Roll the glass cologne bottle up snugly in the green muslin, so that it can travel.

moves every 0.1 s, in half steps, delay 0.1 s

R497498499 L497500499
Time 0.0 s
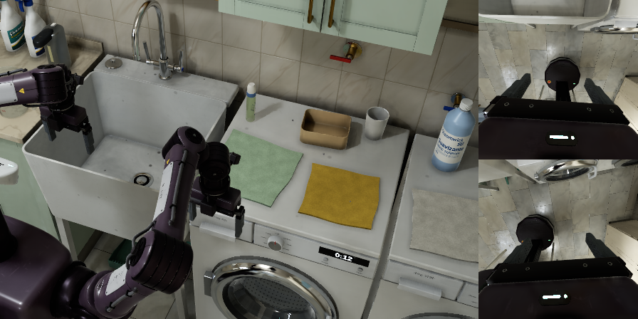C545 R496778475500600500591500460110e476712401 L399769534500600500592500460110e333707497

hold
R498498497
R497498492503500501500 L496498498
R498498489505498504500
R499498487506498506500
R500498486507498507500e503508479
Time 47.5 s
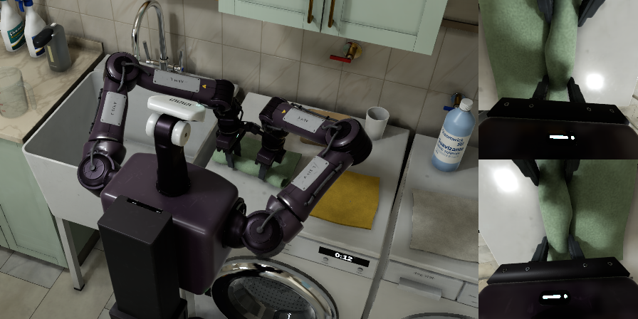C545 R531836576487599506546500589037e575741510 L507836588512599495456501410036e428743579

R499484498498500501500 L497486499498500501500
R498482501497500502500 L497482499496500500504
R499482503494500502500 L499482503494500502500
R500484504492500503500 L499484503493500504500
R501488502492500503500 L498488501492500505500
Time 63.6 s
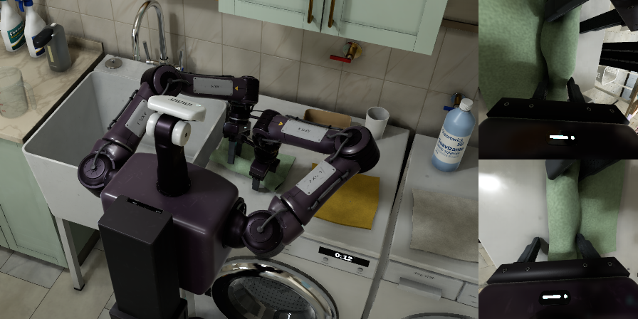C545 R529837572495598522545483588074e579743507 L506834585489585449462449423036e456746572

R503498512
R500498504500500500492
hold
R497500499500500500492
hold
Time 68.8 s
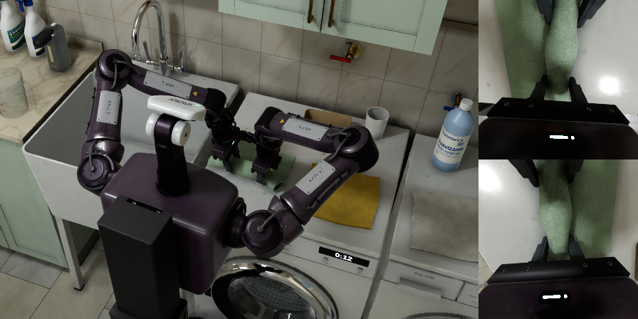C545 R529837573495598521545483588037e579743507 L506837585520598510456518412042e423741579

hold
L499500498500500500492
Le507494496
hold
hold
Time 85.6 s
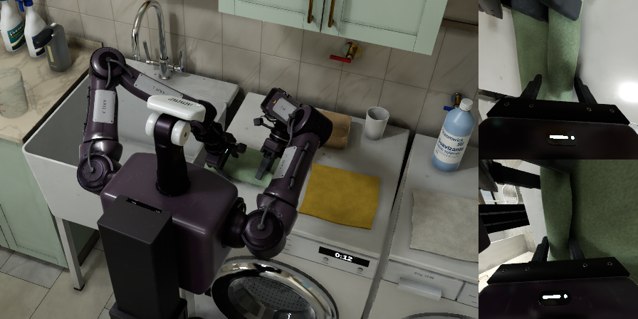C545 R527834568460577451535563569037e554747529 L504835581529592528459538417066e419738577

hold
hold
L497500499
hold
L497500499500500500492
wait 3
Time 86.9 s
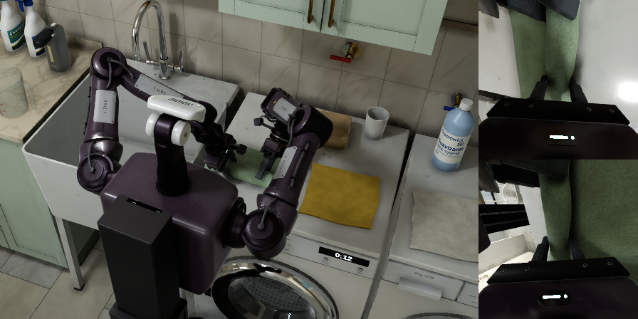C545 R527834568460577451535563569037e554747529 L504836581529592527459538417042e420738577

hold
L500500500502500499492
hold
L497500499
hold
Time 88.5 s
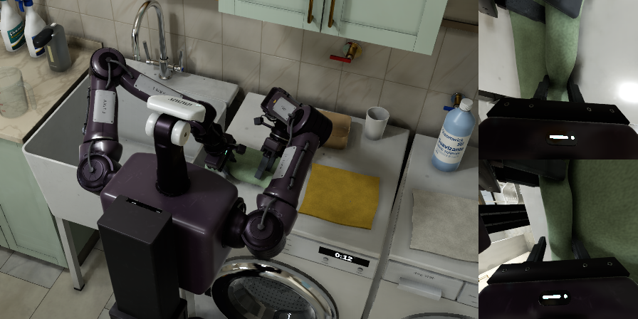C545 R527834569459577451535563569050e554746529 L504836581529592527459538417034e419739577

R501490502510500494500
R501492502513500494500
R501494502510500496500
hold
hold
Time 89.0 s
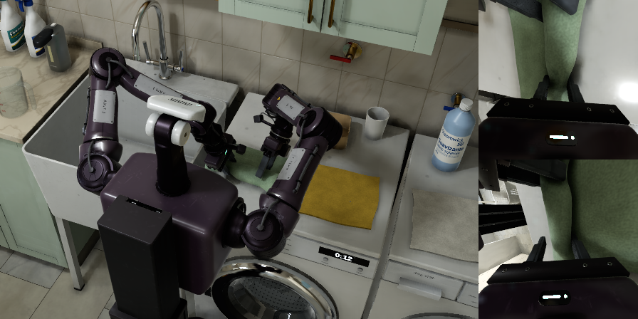C545 R528832569463583458538555575050e559744525 L504836581529592527459538417034e419739577

hold
R496500498508500495516
R495502496518500491500
R497500495525500487500 L499498498
R498500497528500485500
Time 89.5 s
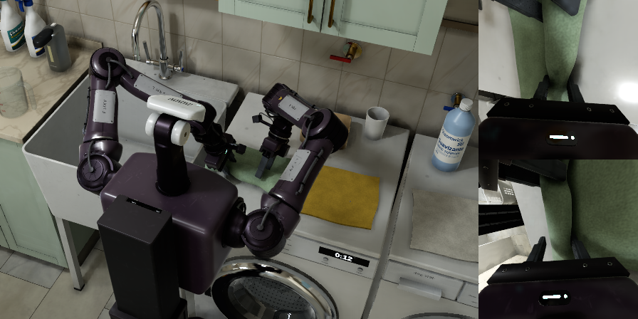C545 R528832569466587463540549578050e564744522 L504836581529592527459538417034e419739578

R497498499531500485500
R496500498529500486500
R496502498528500485500
R496504500530500484500e520488468
R496506500531500485500
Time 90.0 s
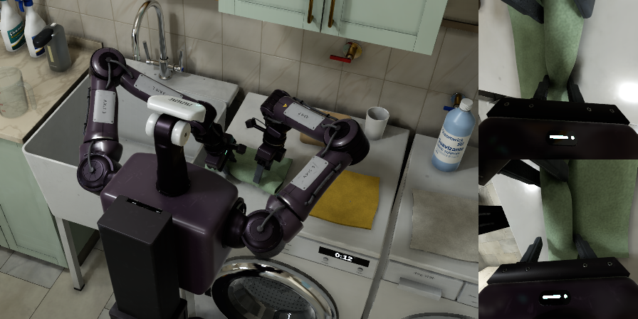C545 R528833569479597489545520587066e575742512 L504836581529592527459538417034e419738577

R497506499529500486500
R497506499528500485500
R497506499530500484500
R497506499531500485500
R498506501529500486500
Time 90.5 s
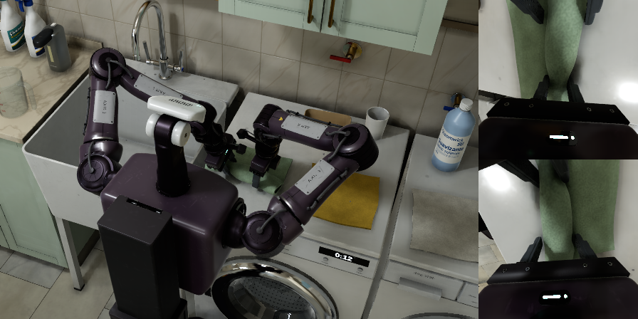C545 R527835569495598520545484588066e579741505 L504836581529592527459538417034e419739577

R498506501523498488500
R498504501515500490500e498496501
R497502499507500496500
hold
hold
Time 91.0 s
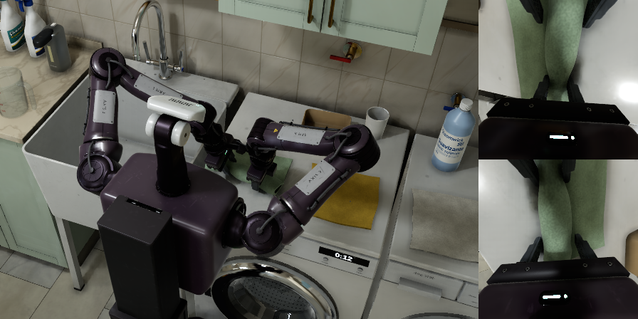C545 R527836570502594535543468584066e579740505 L504836581529592527459538417034e419739577

hold
R498500497500500500492
hold
hold
R497500499
R497500499500500500492
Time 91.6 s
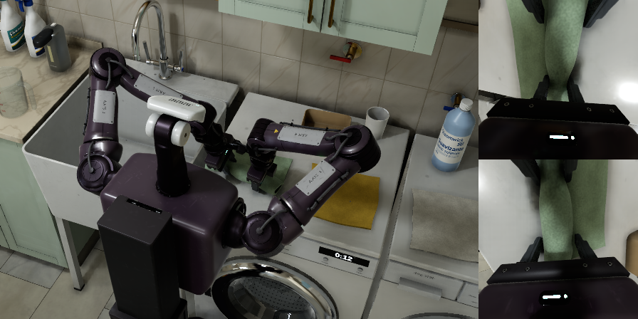C545 R528836569502594535543468584059e579740505 L504836581529592527459538417034e419739577

hold
R497500499500500500492
hold
R497500499500500500492
hold
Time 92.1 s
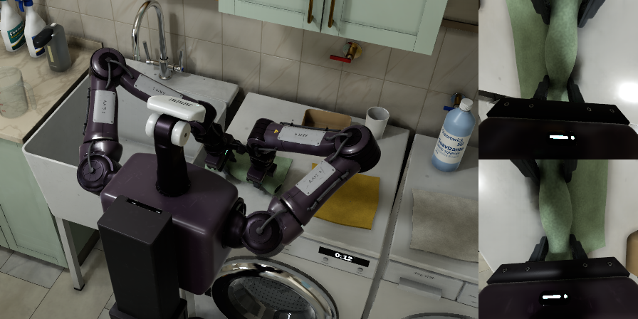C545 R527837569502594535543468584039e579740505 L504836581529592527459538417034e419739577

R498498497500500500492
hold
R497500499
R497500499
R496496498499500498492 L497498499498500501500
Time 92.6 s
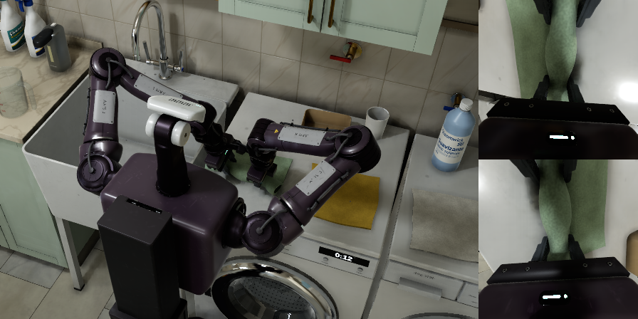C545 R528836569502594535543468584037e579740504 L504836581529592527459538417034e419739577

R496494498496500500500 L497496499497500502500
R497490499490500504500 L497494499493498504500
R496488498486500509500 L498494501485498507500e508494497
R496488498480500510500 L497494499479500511500
R496488498475500513500 L496492498474500512500
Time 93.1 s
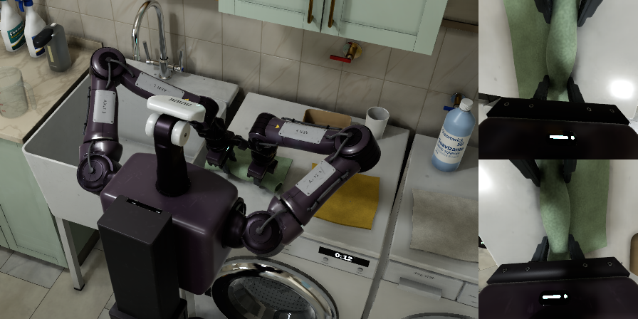C545 R527834569497597525545479587037e579740505 L504835581523596517457526414034e420738577

R496490498471498514500e492500510 L496494498471500514500
R496492498469498515500e488500515 L496496498469500515500
R498494497472500515500e488504519 L498498497471500514500
R498496497475500513500 L498498497475500513500
R496496498484500508500 L496498498486500509500
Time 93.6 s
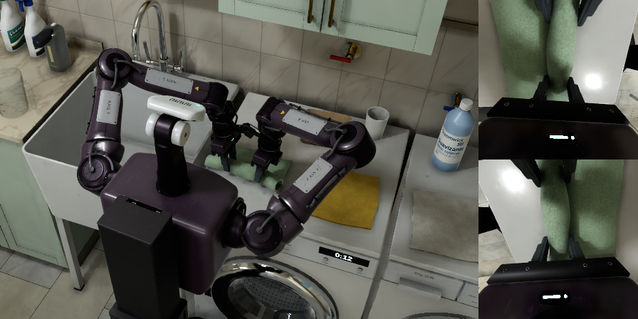C545 R527833569483599498545509589037e576741509 L504834581511599490455496411034e425739578

L496500498495500503500
hold
hold
hold
R498500501499500503500
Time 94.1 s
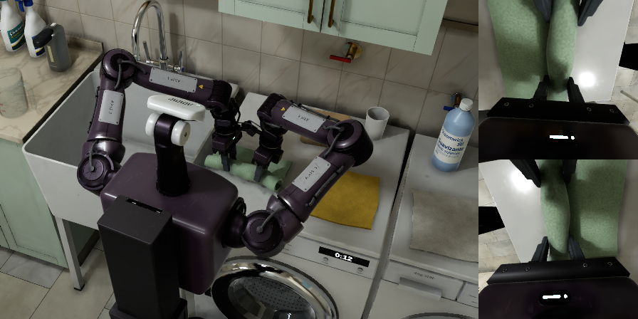C545 R527832568483598495545512588037e576741510 L504834580509599488455493411034e426740578

R497500499492500505500 L498500501492500503500
R498498497484500508500 L499500498482500509500
R499500498476500510500 L499500498475500513500
R498502497471498514500 L498500497471498514500
R498502497470498516500 L496502498469498515500
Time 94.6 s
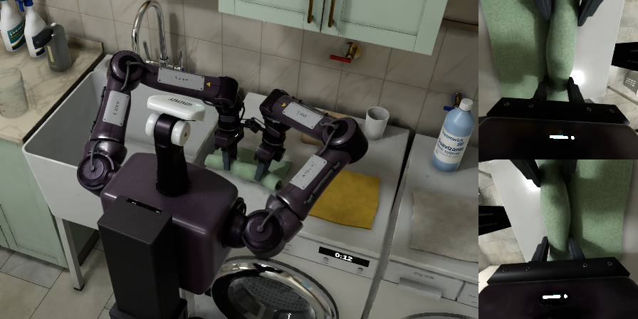C545 R527833568476595481544528585037e573742513 L504834580502596474456477413034e431741578

R496500498470500516500 L496502498472500515500
R497502495469500515500 L496500498472500515500
R495504496471500514500 L496500498471500514500
R495504496474500514500e434504542 L496502498474500512500
R498502497477500512500 L498502497479500511500e568508469
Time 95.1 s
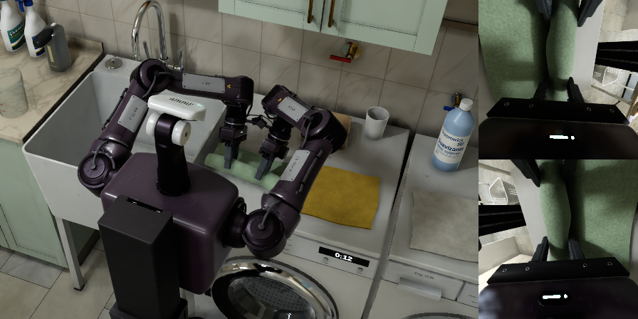C545 R527834568461580454537559572037e558746527 L504834580488583446462446425034e451746574

R498500497484500508500 L498500497485500510500
R495500496489500505500 L496498498490500506500
hold
hold
hold
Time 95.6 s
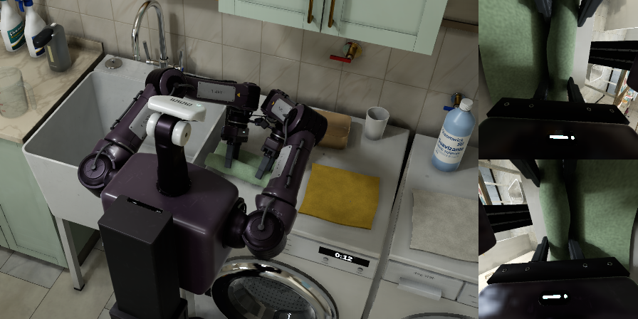C545 R527834568458574448534567566037e551747531 L504834580484578439465438430034e459746570

hold
L497498499500498500516
hold
L496496498
hold
L494498499
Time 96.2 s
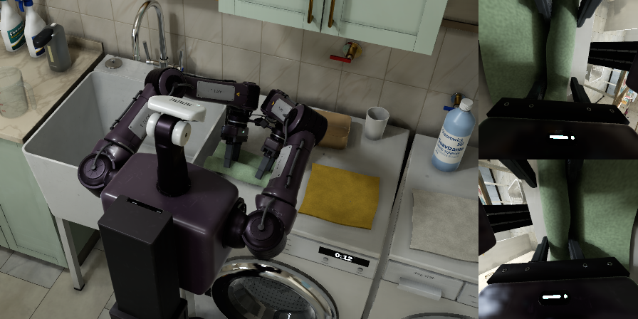C545 R527834568458574447534567566037e551747531 L504834580485578439466438430050e458746570

L496500500
L499496503505500497500
L500490504510500494500
L500484504518500491500
L500482504525500487500
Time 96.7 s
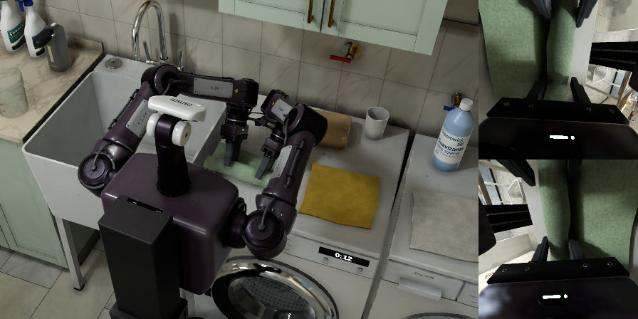C545 R527834568458574447534567566037e551747531 L504832581488583445463445425050e453744572

L499478503529500486500
L497476502531500485500
L496478498531500485500
L495482492530502484500e437478504
L491488486530502484500
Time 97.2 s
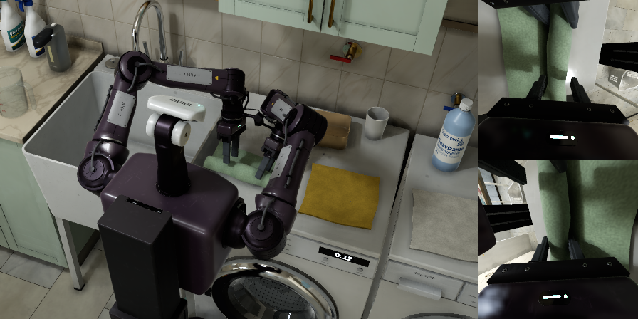C545 R527834568458574447534567566037e551747531 L504827581499595468458471414050e437739576

L490492485526500486500
L494496490516500492500
hold
hold
hold
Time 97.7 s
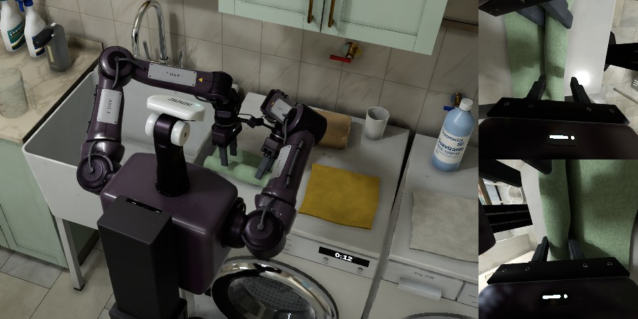C545 R527834568458574447534567566037e551747531 L503825579507598484456488411050e426736576

L496500498502500499492
L492498491508500495500
L490498485514500491500
L489502483514500491500
L491504482511500495492
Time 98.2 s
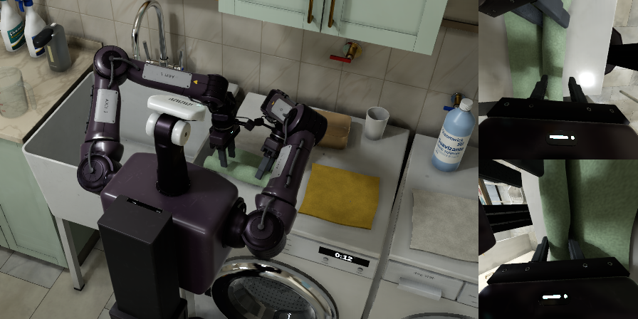C545 R527834568458574447534567566037e551747531 L502826577511599490455496411042e422736576

L491506486506500498500
L495508492502500499492
L496512493
L497512495500500500492
L497510499
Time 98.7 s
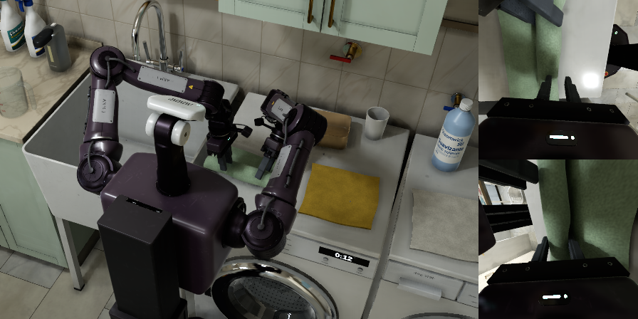C545 R527834568458574447534567566037e551747531 L501828575512599494455500411020e420736576

L497508499
L497504499
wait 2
R497498499500500500514 L497502499
R497496499500500500513 L498506501
R499496498
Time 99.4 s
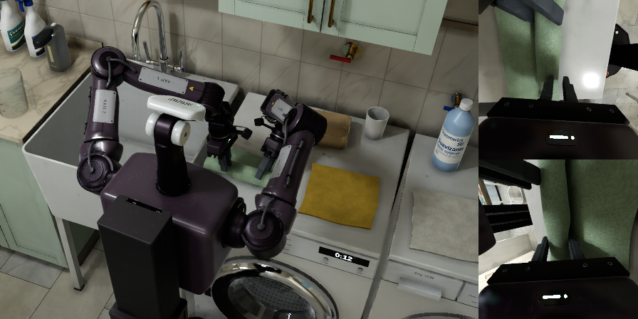C545 R527834568458574447535567566037e550747531 L501830575512599494455500411018e420737577

hold
hold
R497496499
R499494503504498500500
R500490504511498495500
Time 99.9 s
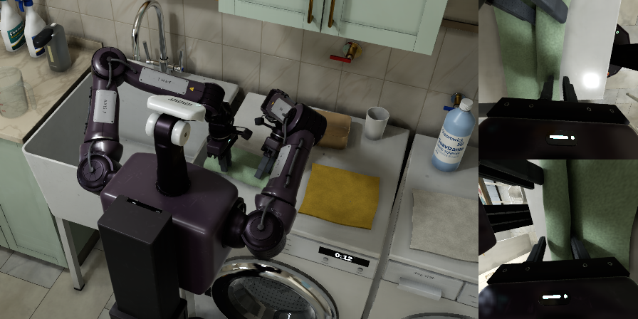C545 R527833568458574448534566566050e550746531 L501830575512599494455500411018e421738577

R502486506520500490500
R503482505525500487500
R502478503528500485500
R498476501531500485500
R494478494531500485500
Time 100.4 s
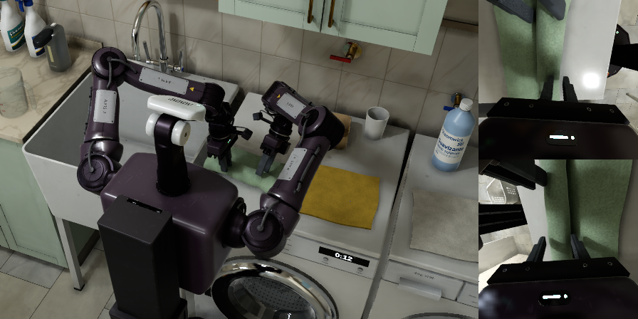C545 R528829570467588465540547579050e565741520 L501830575512599494455500411018e421738577

R494480490530500484500
R491486486530500484500
R490492488528500487500
R493496493516500492500
hold
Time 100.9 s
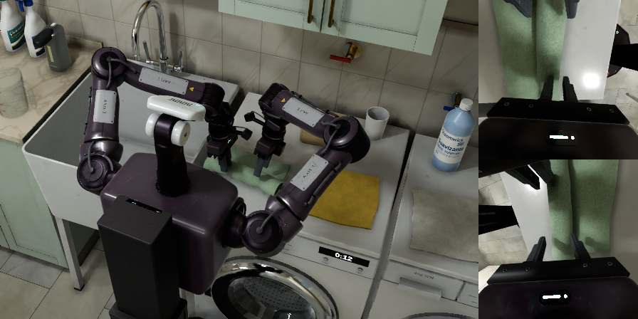C545 R527825567479597489544520587050e574739509 L501830575512599494455500411018e420738577

R497500499500500500500
hold
R498500497500500500492
R497502495507500496500
R492504491518500491500e512494478
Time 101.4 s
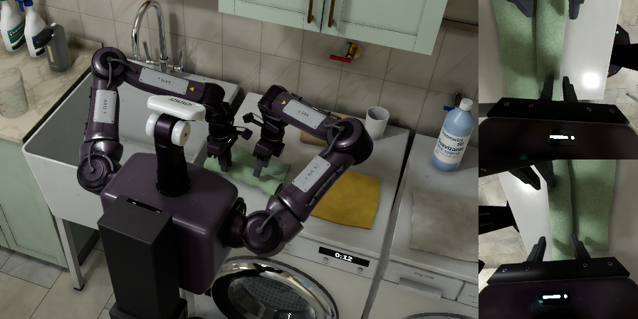C545 R527825567480598492545516588050e576738508 L501830575512599494455500411018e421738577

R490502488521500489500
R490502485518500491492
R491504486511500495500
R494508490505500497492
R496510493
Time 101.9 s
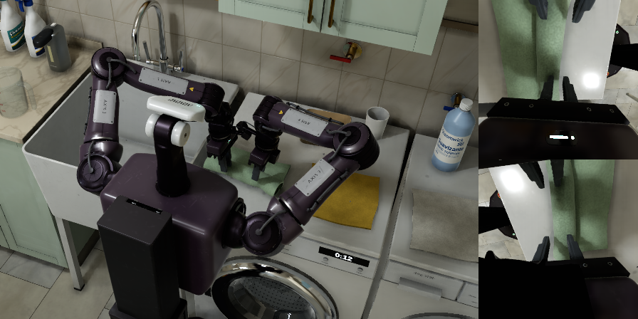C545 R525826564487599506545501589034e578737503 L501830575512599494455500411018e420738577

R495512496500500500492
R496512498
R499510498
hold
R497502499
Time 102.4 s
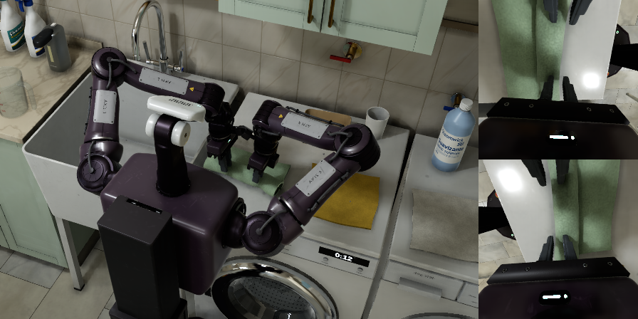C545 R525829563488599506545500589018e579739504 L501830575512599494455500411018e421738577

hold
hold
R498502501
R499506503 L498502501
R500506504 L502502506
R503502508 L504502510
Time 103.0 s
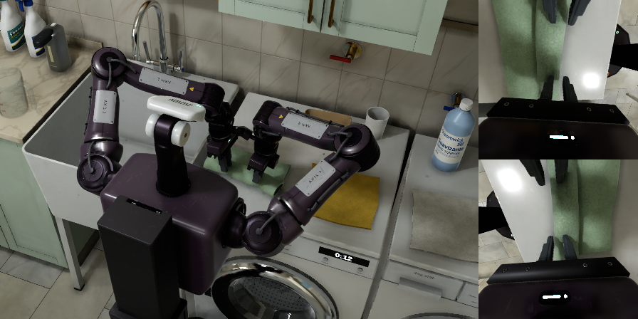C545 R525830564488599507545500589018e579739504 L501830575512599494455500411018e421738577

R506502513 L506500513
R506502517 L508500516e513496499
R507502519 L507500519
R507504519 L507500519
R507506519 L507504519
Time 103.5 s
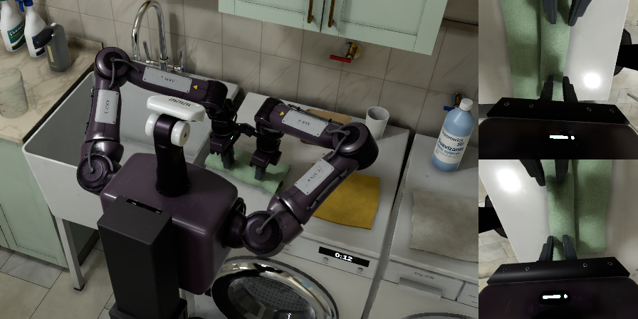C545 R527830568488599507545500589018e578739506 L504830580512599494455500411018e424738577

R507506519 L506504520
R506504517 L505504518
R505504516 L505502516
R505506511 L503502512
R503506508500500500497 L501504509
